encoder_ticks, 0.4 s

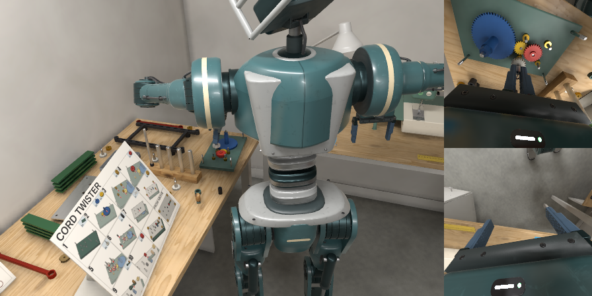R joints 68 88 -94 135 -110 72 -130, 273 -332 149, 0 0 -100, 0 100 0, 110. L joints 69 42 -97 98 64 -80 137, 447 221 80, 5 17 -98, -97 25 0, 9. Torso joints 484. Base. Camera -817 171 869, 84 2 -55, -3 -100 -7
2816,3049,975,3585,794,2867,573,110,2838,2525,949,3161,2776,1143,3604,9,484,0,0,2048

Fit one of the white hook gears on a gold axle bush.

2817,3049,975,3585,795,2868,574,110,2834,2531,947,3166,2771,1148,3606,8,484,0,0,2048
